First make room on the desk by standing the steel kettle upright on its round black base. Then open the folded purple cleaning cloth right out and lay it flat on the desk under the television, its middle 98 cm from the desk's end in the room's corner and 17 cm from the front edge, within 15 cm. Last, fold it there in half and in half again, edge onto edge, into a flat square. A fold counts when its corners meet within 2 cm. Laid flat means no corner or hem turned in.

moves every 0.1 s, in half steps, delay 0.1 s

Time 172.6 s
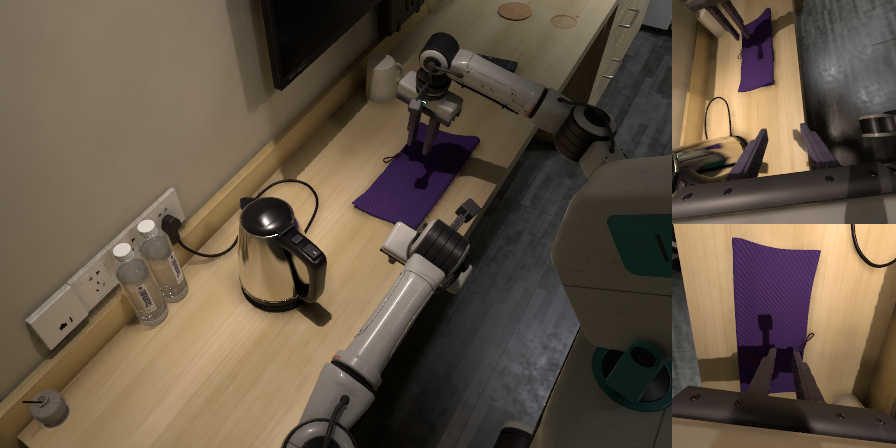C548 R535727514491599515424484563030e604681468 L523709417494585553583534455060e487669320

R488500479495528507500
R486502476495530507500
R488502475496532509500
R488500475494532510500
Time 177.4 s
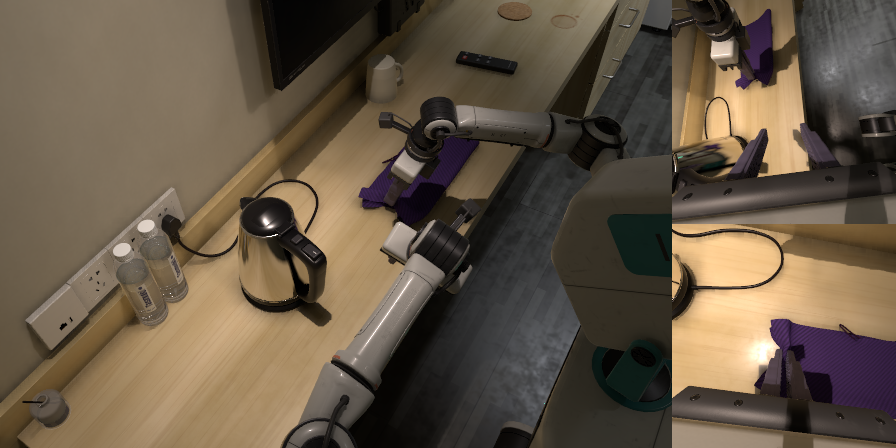C548 R519733485471594518554501584009e611688470 L523709417494585553583534455060e487669320

R503484505
R502492503
hold
hold
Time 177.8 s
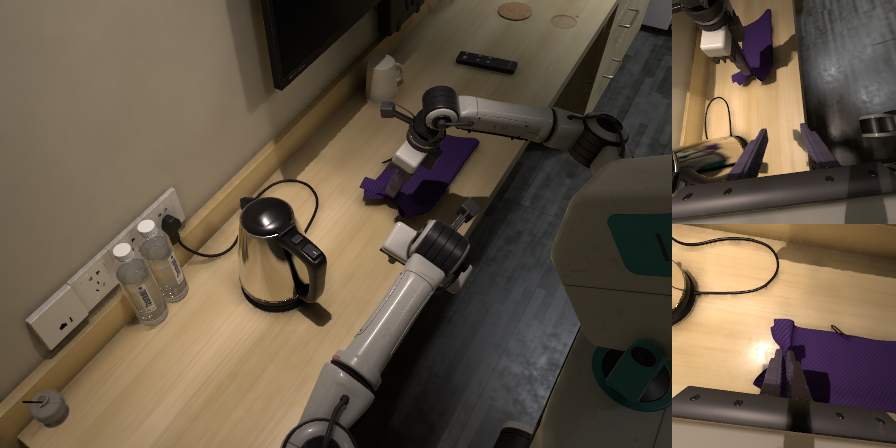C548 R519731486471594518554501584009e611687470 L523709417494585553583534455060e487669320

hold
R507492508503502501500
R514482520
R522470536502500503500
R532462548
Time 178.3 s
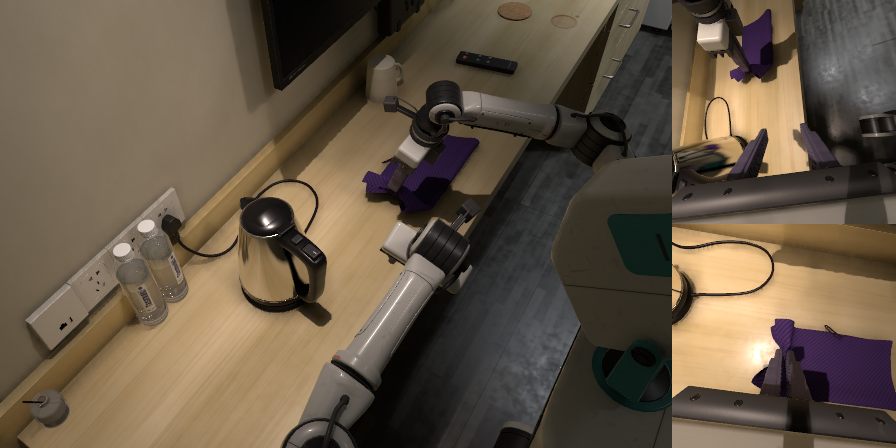C548 R523726491470593519554500584009e614687470 L523709417494585553583534455060e487669320

R540462558502500503500
R541468564
R543478568
R543488568e522492499
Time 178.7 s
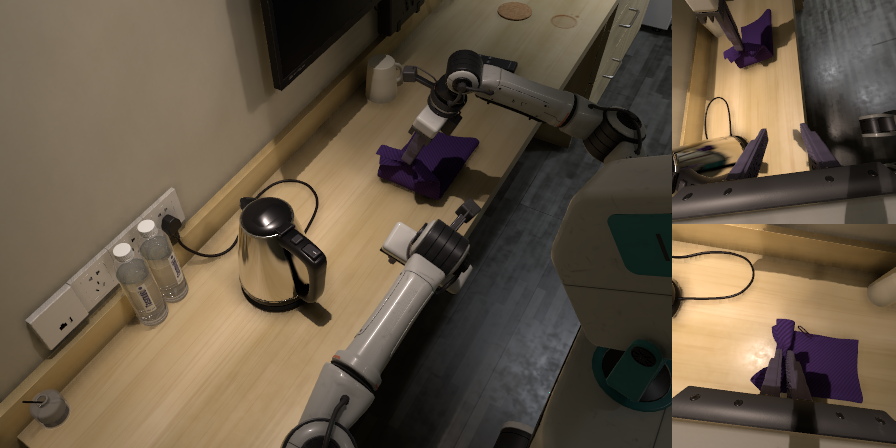C548 R532720506469593520554500584009e619685470 L523709417494585553583534455060e487669320

R544502565
R541514564
R539526561
R537532557
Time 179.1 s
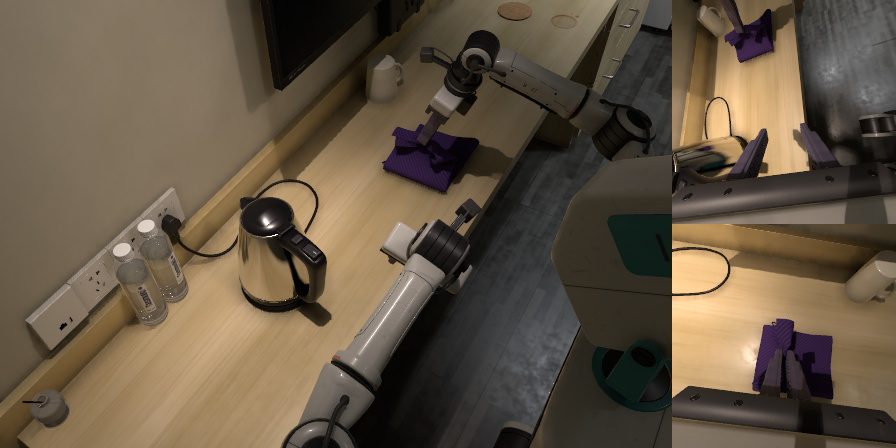C548 R541724520469593520554500584009e623686470 L523709417494585553583534455060e487669320

R534532552
R530532545
R522532536
R518532529
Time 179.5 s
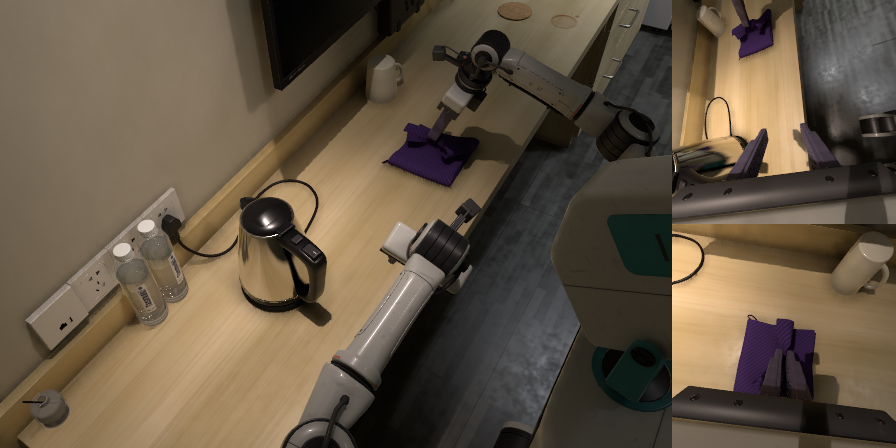C548 R547730528469593520554500584009e625688470 L523709417494585553583534455060e487669320

R517530525
R515528522
R509522516
R506514510500500500511
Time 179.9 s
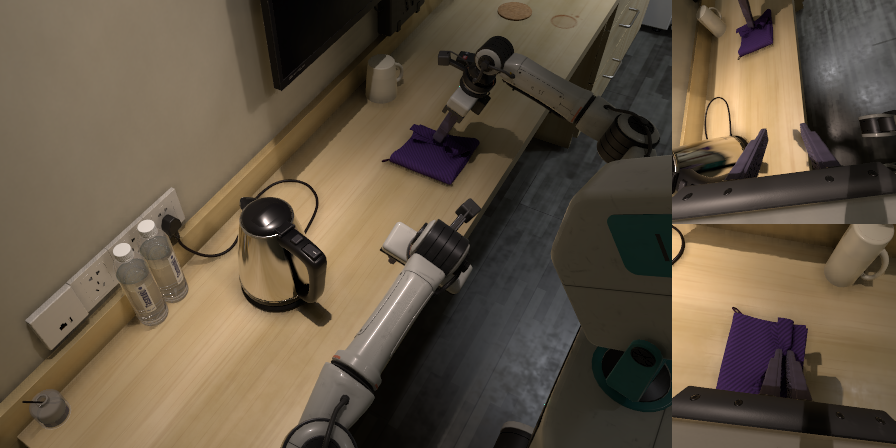C548 R550736533469593520554500584009e626690470 L523709417494585553583534455060e487669320

hold
hold
R500500500
hold
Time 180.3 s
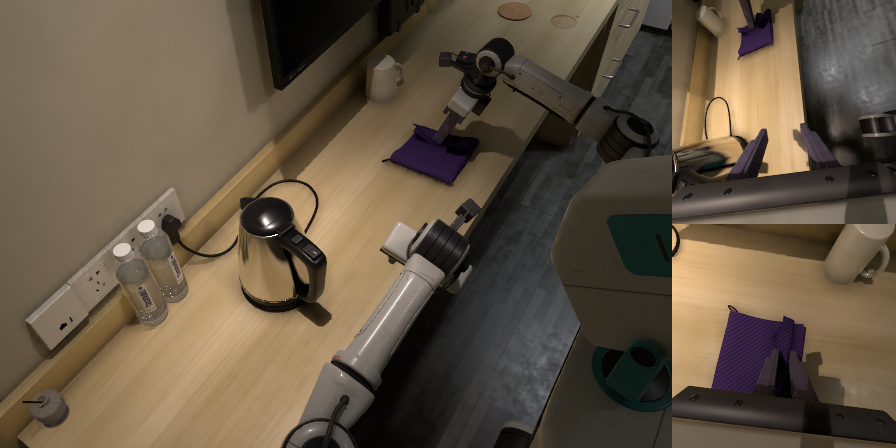C548 R550737533469593520554500584020e626690470 L523709417494585553583534455060e487669320

R503500505
R506498510
R513496518
R516492523
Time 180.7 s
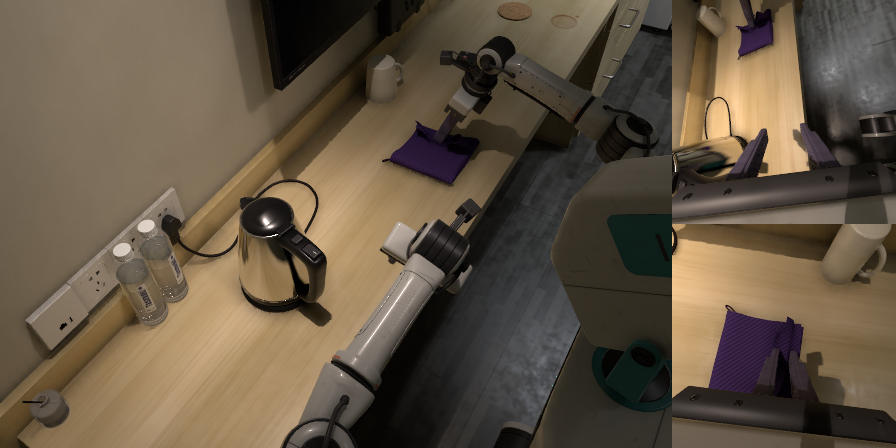C548 R552736536469593520554500584020e625690470 L523709417494585553583534455060e487669320

R515478522
R513464515
R518452499498500497500
R524446482495500491500
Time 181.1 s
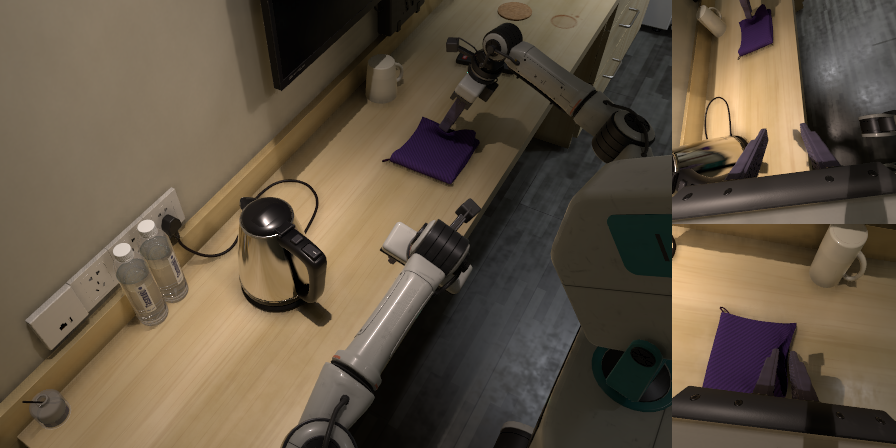C548 R556728538470594518554501584020e623687470 L523709417494585553583534455060e487669320

R534450462492500486500
R542458453489500481500
R537472460490500483500
R523482471491500489500
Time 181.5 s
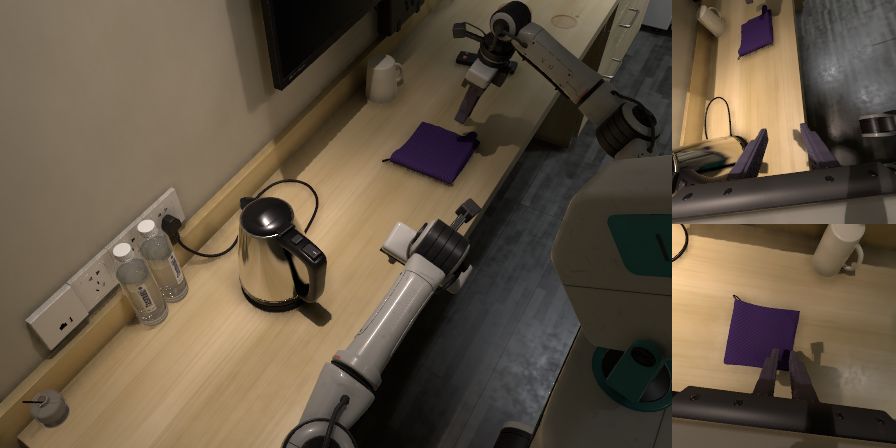C548 R563720530480597513554500584020e624682470 L523709417494585553583534455060e487669320

R513492486
hold
hold
hold
R503516501497500495494
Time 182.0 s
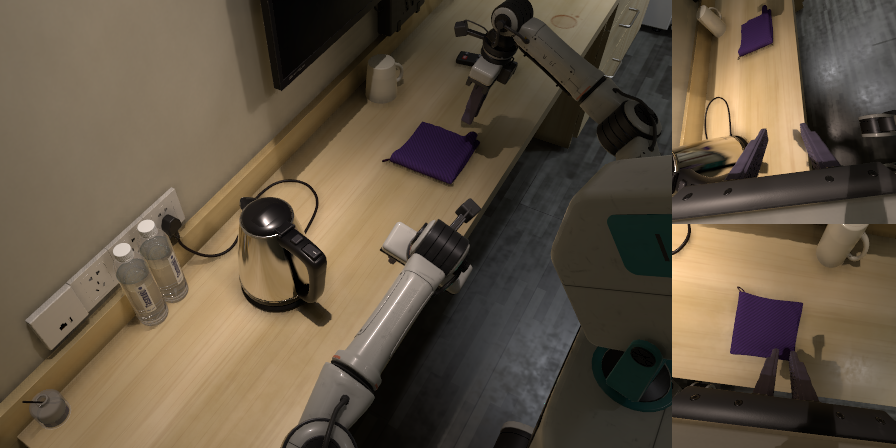C548 R565719528482598511554501584020e624682470 L523709417494585553583534455060e487669320

R504532502494500490500
R505550504492500486500
R506558503492500486500
R504554502494500490500
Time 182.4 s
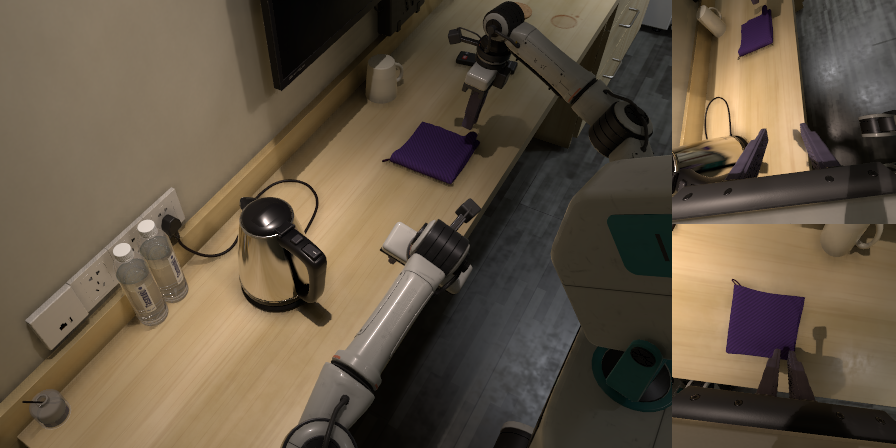C548 R566729529492600505554500584014e618683470 L523709417494585553583534455060e487669320

R503546501496500493500
R500540500497500495500
R500534500498500497500
R500526500498500497500
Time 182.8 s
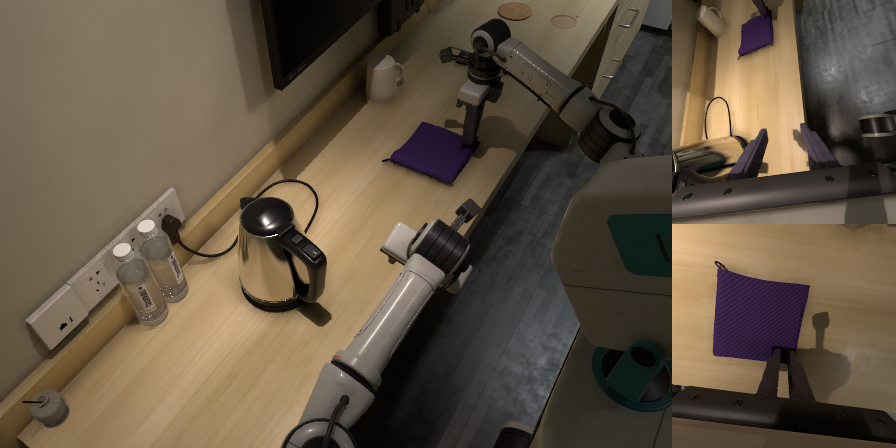C548 R566737529496600503554500584014e615686470 L523709417494585553583534455060e487669320

R500516500
R500508500
hold
R498500501
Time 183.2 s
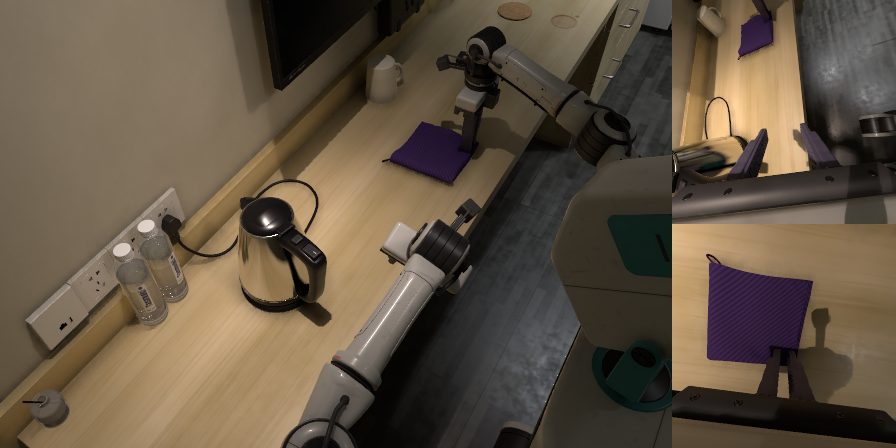C548 R566740529497600502554500584014e615687470 L523709417494585553583534455060e487669320

R498490501501500502503
R500474500502500503500
R503458498503500505518
R509446492505500509500
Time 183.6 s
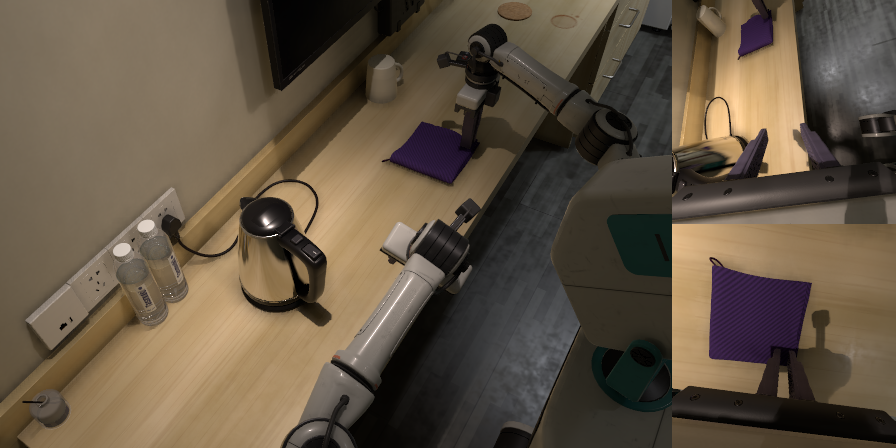C548 R566736529495600503554500584014e616685470 L523709417494585553583534455060e487669320

R514440485507500512530
R525432475508500514500e577490493
R533428465509500516515e586492490
R536428461510500517500
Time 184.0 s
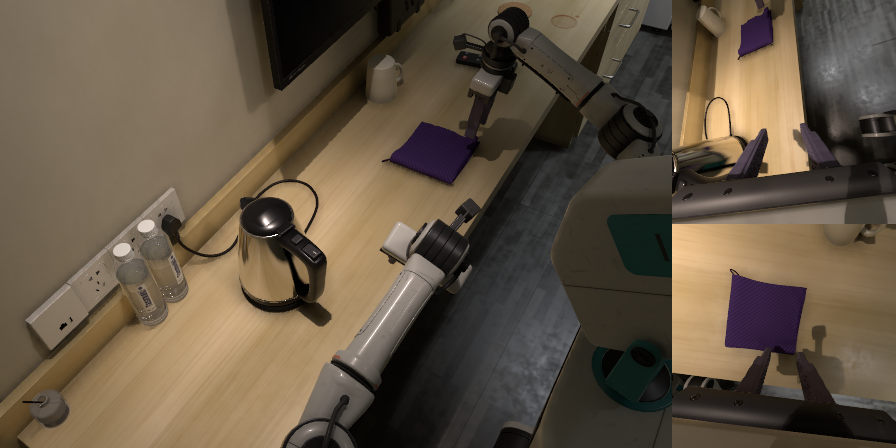C548 R572719523484598510554500584062e632683469 L523709417494585553583534455060e487669320

R537428460510500517508
R536430461510500517500
R533434465509500516500
R526452474504500511500
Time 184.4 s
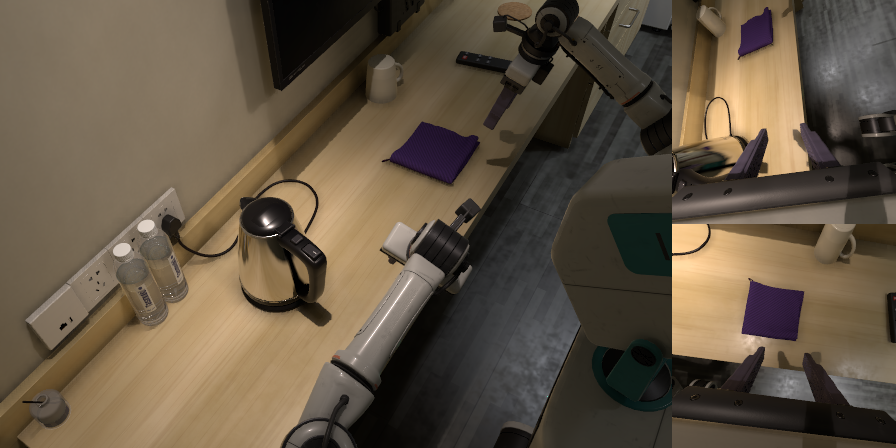C548 R580704515472594519555499584070e647685466 L523709417494585553583534455060e487669320

R515470482501498506500
R507484492502498503500
hold
hold
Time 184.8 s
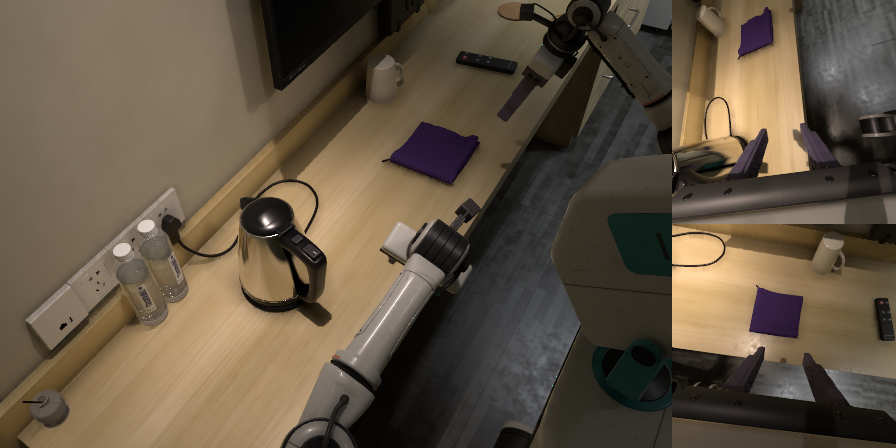C548 R582700513468593521554500584070e650685465 L523709417494585553583534455060e487669320

hold
hold
hold
hold
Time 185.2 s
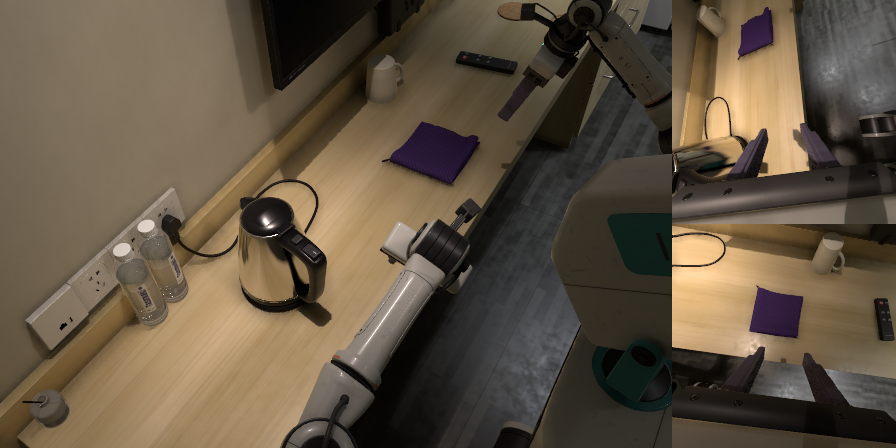C548 R582700513468593520554500584070e650685465 L523709417494585553583534455060e487669320

hold
hold
hold
hold
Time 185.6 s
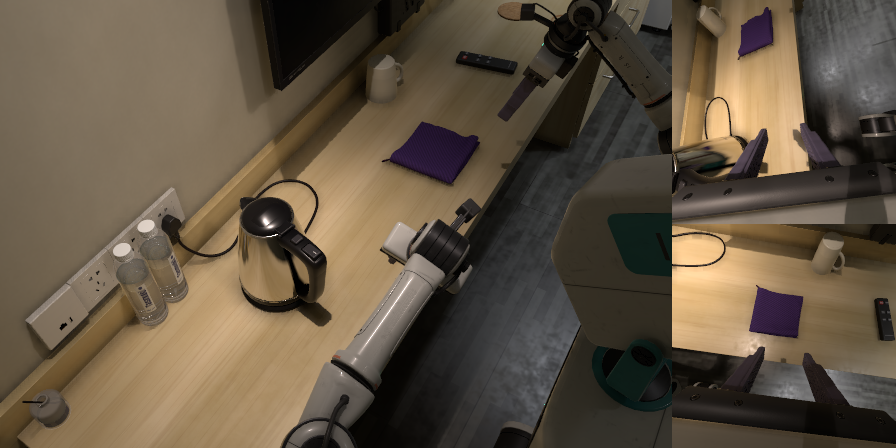C548 R582700513468593520554500584070e650685465 L523709417494585553583534455060e487669320

hold
hold
hold
hold
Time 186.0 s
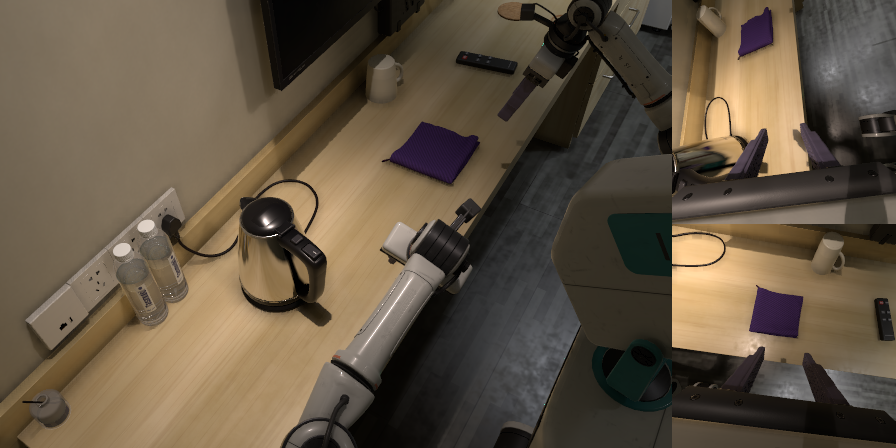C548 R582700513468593520554500584070e650685465 L523709417494585553583534455060e487669320

done
